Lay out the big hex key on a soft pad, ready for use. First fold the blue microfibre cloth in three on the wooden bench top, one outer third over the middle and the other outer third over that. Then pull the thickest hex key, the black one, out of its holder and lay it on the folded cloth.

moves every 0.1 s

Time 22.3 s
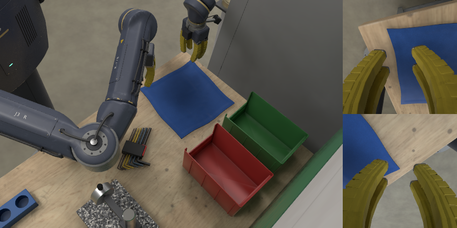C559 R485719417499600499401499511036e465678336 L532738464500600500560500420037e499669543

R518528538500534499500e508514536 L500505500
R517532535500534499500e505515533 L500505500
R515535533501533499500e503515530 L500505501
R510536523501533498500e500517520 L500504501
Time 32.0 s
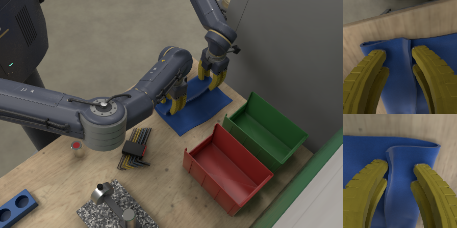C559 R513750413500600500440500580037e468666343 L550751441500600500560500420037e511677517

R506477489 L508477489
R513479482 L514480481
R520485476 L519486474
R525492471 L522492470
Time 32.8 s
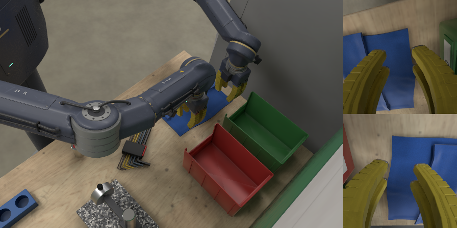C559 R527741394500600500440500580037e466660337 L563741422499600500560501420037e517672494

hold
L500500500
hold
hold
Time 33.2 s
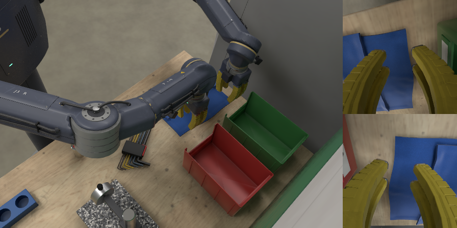C559 R527741393500600500440500580037e466660336 L564741422500600500560500420037e517672493

hold
R501519501 L501518499
R502537502 L501535499
R501539501 L500537500
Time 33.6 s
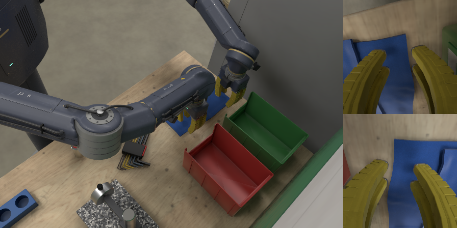C559 R528751394500600500440500580037e467665338 L564751421499600500560501420037e517676492

R499528499 L499526501
R498515499 L499514500
R500505500500500500487 L500506500500500499487
R499504501 L499503501
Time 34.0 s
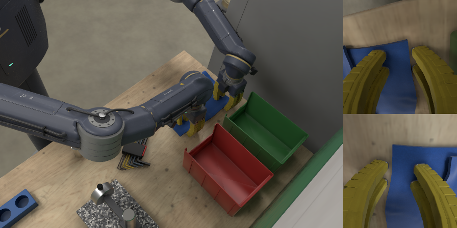C559 R528756394500600500440499580036e467670338 L564756422500600500560500420037e516680491

R498504502499500500476 L498504502500500500476
R498504502 L498504503
R499503501500500500490 L498504504500500500490
R498503502500500500493 L499504503499500500490
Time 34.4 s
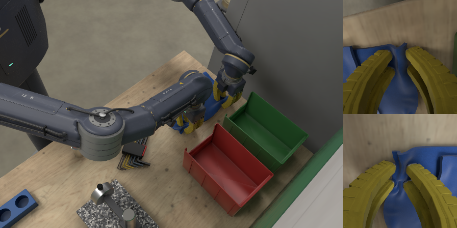C559 R527756395500600500440499580014e467670339 L563756423500600500560500420014e516680493

R498503502 L499503503499500500491
R498503502 L499503502500500500492
hold
hold
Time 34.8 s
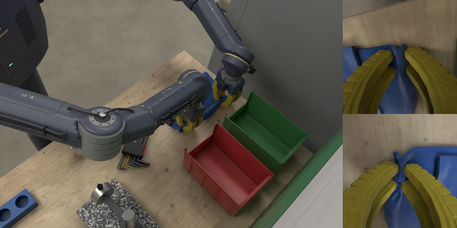C559 R526756395500600500440500580006e467670339 L562756423500600500560500420009e516680494

L500503500500500500492
hold
hold
hold
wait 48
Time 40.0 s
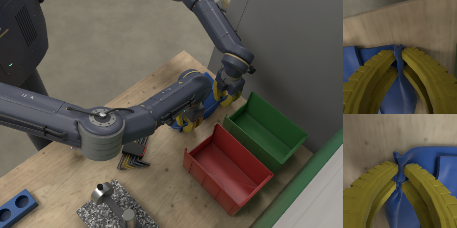C559 R526756395500600500440500580006e467670339 L563756423500600500560500420007e516681493

R498496501 L499496502
R496490502 L497490504
R494484506 L494483507
R491480511 L490478510
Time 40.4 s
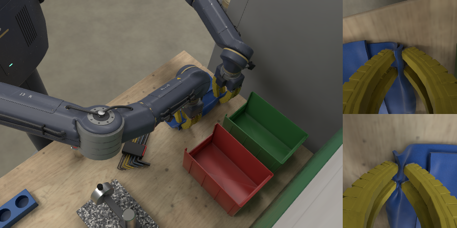C559 R524751397500600500440500580007e467667338 L561751425500600500560500420007e516678496

R486479517 L487477516
R482481521 L484481520
R481489523 L482490524
R480498523 L482498525
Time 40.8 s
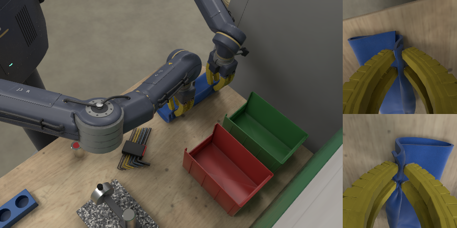C559 R517745406500600500440500580007e467662340 L554745435500600500560500420007e514673508

R481505523 L483505524
R482509522 L484511522
R487516516 L489516517
R491519510500500500529 L493518511500500500529
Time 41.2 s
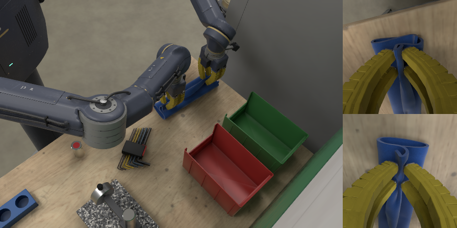C559 R511750415500600500440500580007e468664344 L548750443500600500560500420007e511676519

R496513505 L497512505
hold
L500500500
hold
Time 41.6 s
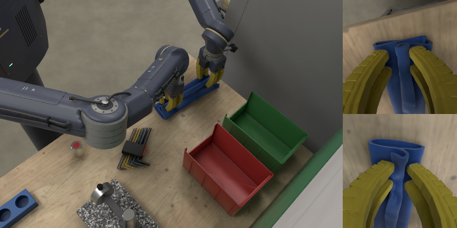C559 R510752416500600500440500580024e469667345 L548752444500600500560500420035e510677520

hold
hold
hold
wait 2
R498501502 L497501503
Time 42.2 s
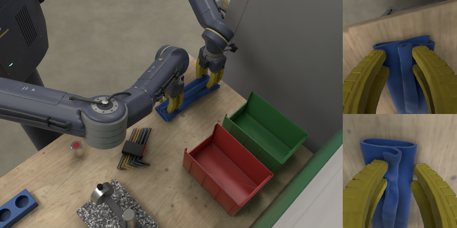C559 R510752416500600500440500580036e469667345 L548752444500600500560500420037e510677520

R496501506 L494501506
R493501510 L492501509
R492500511 L491501509
R492500511 L491500511
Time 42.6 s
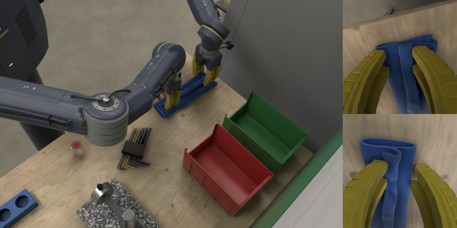C559 R507752419500600500440500580037e469667347 L544752448500600500560500420037e509677524

R492499510 L492499511
R492499510 L493499511
R494499509 L493500509
R496500506 L496500505
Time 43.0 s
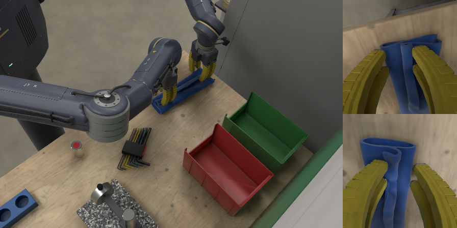C559 R505752423500600500440500580037e470667349 L541752452500600500560500420037e506677529

R499500502
R500500500
hold
hold
R500498501 L499498501
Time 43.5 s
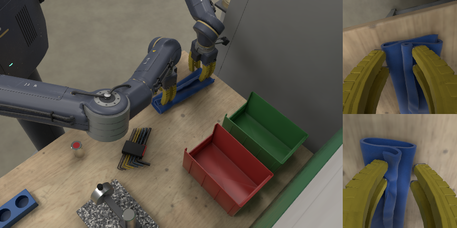C559 R504752424500600500440500580037e470667349 L541752452500600500560500420037e506677530

R499495502 L498495501
R497494504 L497494503
R496495505 L496495505
R496496507 L495496507
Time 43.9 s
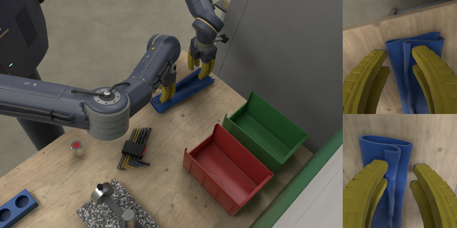C559 R503750425500600500440500580037e470665350 L540750454500600500560500420037e505676531

R495498507 L495497507
R494499507 L495499507
R495500506 L495501506
R497500504 L496501504
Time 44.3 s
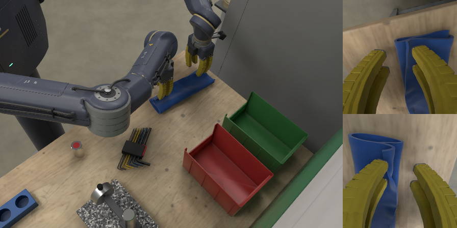C559 R501749428500600500440500580037e470665352 L538749457500600500560500420037e504675535

hold
hold
hold
R498501503 L499500503
R496502506 L497501506
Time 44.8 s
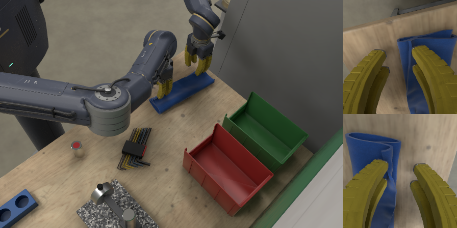C559 R501749429500600500440500580037e470665352 L537749457500600500560500420037e503675535

R494502507 L495502507
R494502507 L493502507
R494502507 L493502507
R493501508 L495501508
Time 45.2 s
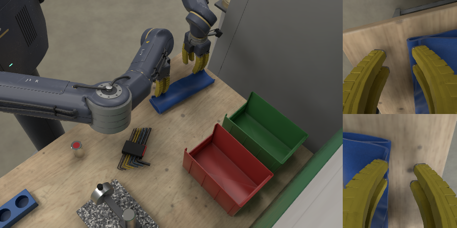C559 R498750432500600500440500580037e471666355 L535750461500600500560500420037e501676539

L497501504
L499500501
hold
R500500500
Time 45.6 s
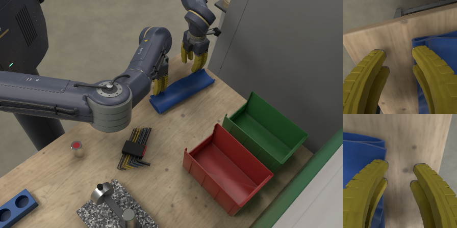C559 R497750433500600500440500580037e471666355 L534750462500600500560500420037e501676540

R500499500 L500499500
R500493500 L503495499
R500487500 L508490497
R500489499e500496497 L515492491
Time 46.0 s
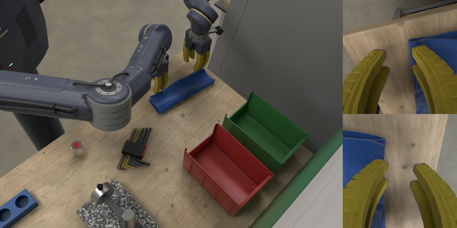C559 R497747434500600500440500580037e471664355 L536747461500600500560500420037e501674539

R500496499 L519498487
L514505490
L505509497
L498510504
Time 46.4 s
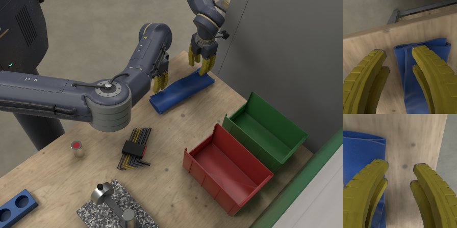C559 R497746433500600500440500580037e471664355 L541750458500600500560500420037e504675534

L494508507
L493507508
L495507507
L497505504
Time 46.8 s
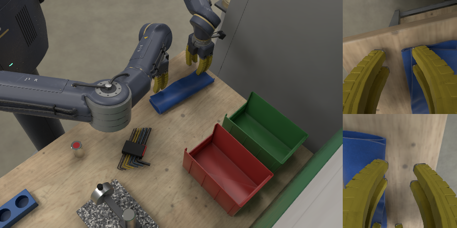C559 R497746433500600500440500580037e471664355 L539753461500600500560500420037e502677537

L499501501
L499494500
L499488500
L499483500
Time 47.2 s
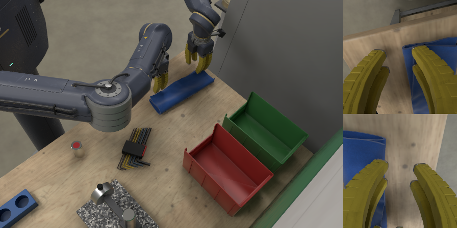C559 R497746433500600500440500580037e471664355 L538750461500600500560500420037e502676538

L500482499
L500489500
L500496500
hold
hold
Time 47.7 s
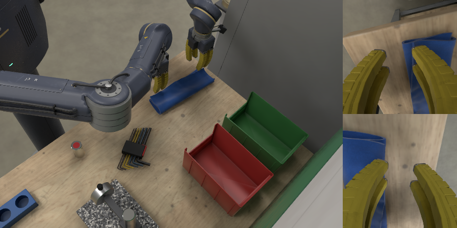C559 R497746433500600500440500580037e471664355 L538745461500600500560500420037e502674538

hold
R499497498500499500540 L500498500500500500489
R498482489500495500540 L500488499
R497468477500491500540 L499478498
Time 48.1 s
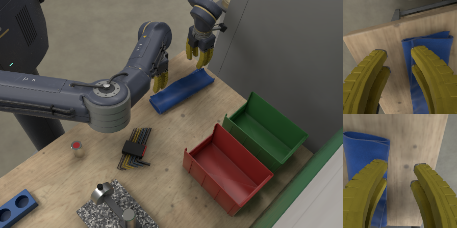C559 R497743431500600500438500578038e470661353 L538743461500600500560500420034e502673538

R495469465500489500540 L498475494e502485498
R493478457500488501540 L497476490
R492484453500488501538 L495478485499501502500
R492486452500488501500 L493480482497504504500
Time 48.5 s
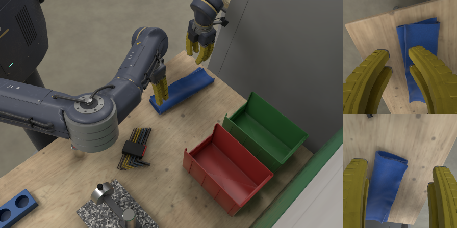C559 R493732414500600500425500566089e465651336 L536733457499600499559500420027e503667536

R491491452500488501500 L493481478493510507500
R491496452499488500500 L492483476489516511500
R490499451499489500500 L491486476487518513500
R491499451500489501500 L491487475485518513500
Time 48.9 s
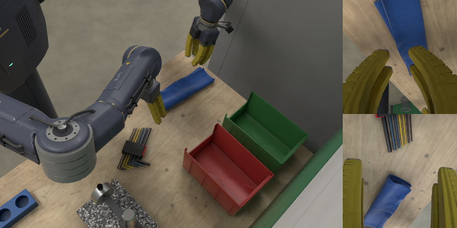C559 R488730391501600500413501550100e456646317 L532725446481597485539494408027e506666532

R491504450500488501500 L491488474484518512500
R490510452499488501500 L492489475483517510500
R492517462499489500500 L491491475482516509500
R495520475500489500500 L491494477483515509500
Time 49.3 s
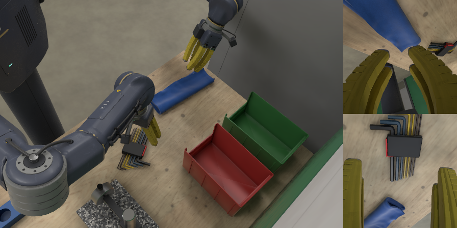C559 R484735372500600500406500534100e445646302 L528720434460587470517475405027e508670528

R497514487 L495496486489509506500
R499505496 L498499495
R500500500499500500500 L499500500499500500500
hold
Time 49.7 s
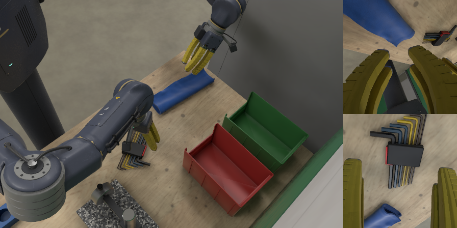C559 R484737370500600500405500530100e444648300 L527720432456583467513469406027e508672526

L500500500
hold
R499509501 L498498494496503502500
R498525501 L493495483487509505500
R498535500 L490494475481513506500
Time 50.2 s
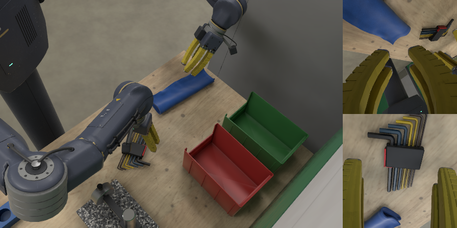C559 R483742371500600499405500530100e445651300 L525718429450578463508461408027e509674524

R499535500 L490494472479514506500
R499528500 L491494472478513506500
R500521500 L490496472477511506500
R499513499 L490496472476510506500
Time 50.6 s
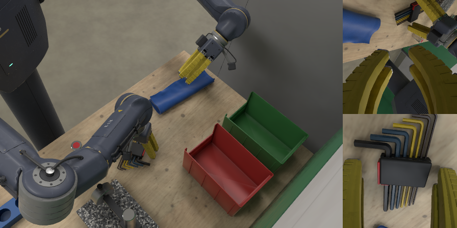C559 R483755371500600500405500530100e446660301 L521716417435559452497434425027e510683517

L490496471475509505500
R500501499 L490497471475508505500
L490498473475507504500
L491498474475506504500
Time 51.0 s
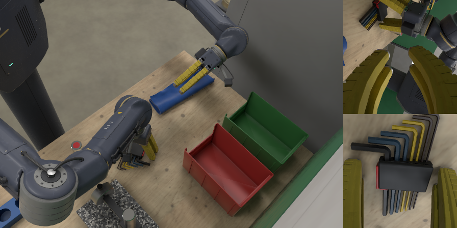C559 R483756370500600499405500530100e446661301 L516715405425534444494411454027e510695508

L491498477475504504500
L492498480474503504500
L494498482474502503500
R500500500500499500460 L497498486480501503500
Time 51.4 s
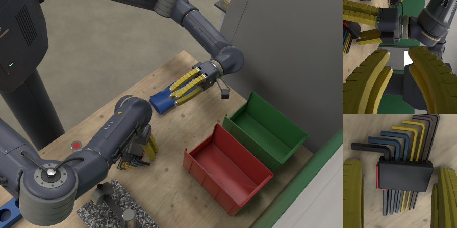C559 R483756370500600499405500530100e446661301 L513713395420507440498400491027e507708499

R500500500500500500460 L498499494490500502500
R500500501500500500460
hold
R500500500500500500460
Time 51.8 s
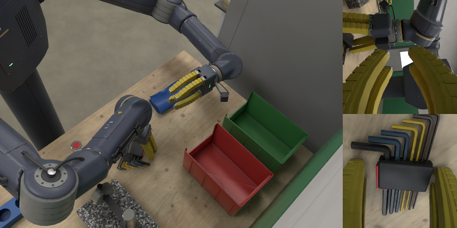C559 R483756371500600499404500529089e447661301 L512713394420500440500400500027e506711497

R500500499500500500460
R501501499500500500490
R500501500500500500490
R500501500500500500490
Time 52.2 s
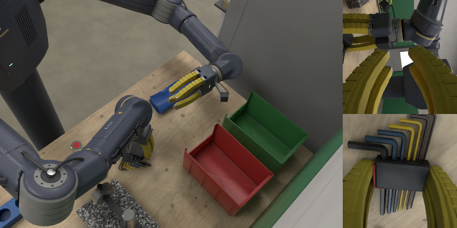C559 R483756370500600500404500529072e446661301 L512713394420500440500400500027e506711497

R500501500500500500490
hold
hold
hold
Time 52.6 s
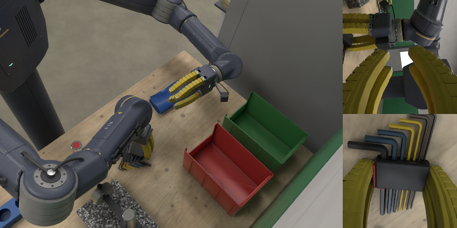C559 R483756370500600500404500529072e446661301 L512713394420500440500400500027e506711497

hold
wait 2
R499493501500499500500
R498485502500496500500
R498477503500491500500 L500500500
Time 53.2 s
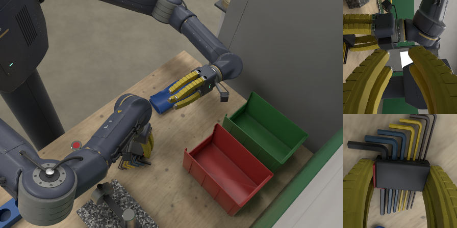C559 R482753371500600500404500527072e446659301 L512713394420500440500400500027e506711497

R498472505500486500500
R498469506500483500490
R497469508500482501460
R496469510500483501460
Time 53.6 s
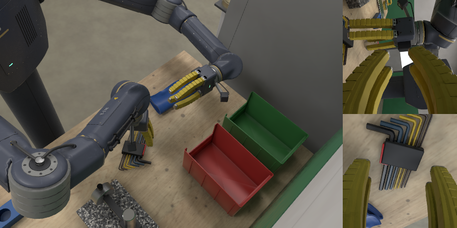C559 R481740373500600500400500503085e446648302 L512713394420500440500400500027e506711497

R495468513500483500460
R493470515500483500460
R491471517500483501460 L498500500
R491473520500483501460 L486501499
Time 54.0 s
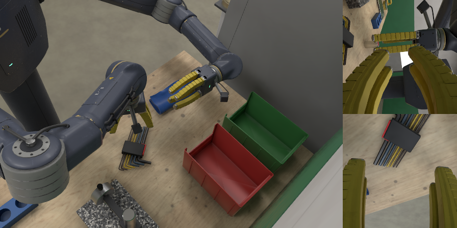C559 R478727380500600500403500477095e446638306 L512713394420500440500400500027e506711497

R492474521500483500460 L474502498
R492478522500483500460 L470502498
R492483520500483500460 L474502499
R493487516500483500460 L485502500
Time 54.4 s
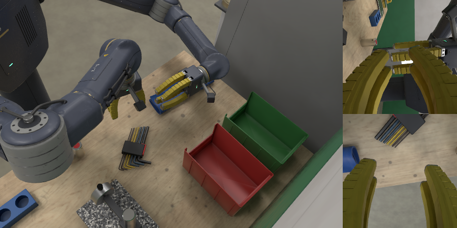C559 R475717389501600500412500453062e448630312 L500714393420500440500400500027e503716503

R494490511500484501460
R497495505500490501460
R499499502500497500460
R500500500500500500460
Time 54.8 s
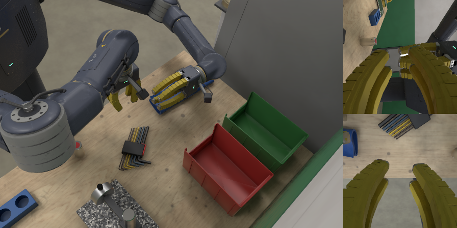C559 R474715392500600499420500440027e449627315 L499714394420500440500400500027e503716503

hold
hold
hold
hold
